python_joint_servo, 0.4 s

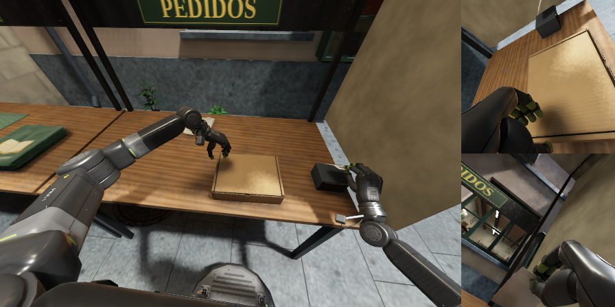R joints -11 57 -16 103 81 39 -30, 485 -393 1000, 94 2 -34, 34 -1 94, 0, tips 15 43 123, 20 53 125, 4 53 125, -12 48 121, -27 50 109. L joints 67 34 -67 82 83 -66 -25, 530 115 969, -4 7 -100, -42 91 8, 39, tips 15 -20 125, 21 -74 126, 4 -74 125, -12 -75 121, -27 -77 109. Torso joints 370. Base. Camera 73 8 1464, 69 8 -72, 11 -99 0
right.servo_j([-0.198, 0.995, -0.280, 1.796, 1.413, 0.685, -0.528])
right.gripper.move(0.000)
right.move_thumb(0.015, 0.043, 0.123)
right.move_index(0.020, 0.053, 0.125)
right.move_middle(0.004, 0.053, 0.125)
right.move_ring(-0.012, 0.048, 0.121)
right.move_little(-0.027, 0.050, 0.109)
left.servo_j([1.163, 0.600, -1.164, 1.429, 1.447, -1.161, -0.433])
left.gripper.move(0.039)
left.move_thumb(0.015, -0.020, 0.125)
left.move_index(0.021, -0.074, 0.126)
left.move_middle(0.004, -0.074, 0.125)
left.move_ring(-0.012, -0.075, 0.121)
left.move_little(-0.027, -0.077, 0.109)
torso.move(0.370)
base.move(0.000, 0.000, 0.000)

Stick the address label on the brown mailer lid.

right.servo_j([-0.116, 1.040, -0.430, 1.844, 1.530, 0.765, -0.642])
right.move_thumb(0.017, 0.056, 0.118)
right.move_index(0.020, 0.043, 0.121)
right.move_middle(0.005, 0.048, 0.122)
right.move_ring(-0.012, 0.049, 0.121)
left.servo_j([1.162, 0.592, -1.159, 1.413, 1.464, -1.164, -0.469])
left.move_thumb(0.016, -0.020, 0.124)
left.move_index(0.021, -0.074, 0.125)
left.move_middle(0.004, -0.074, 0.126)
torso.move(0.369)
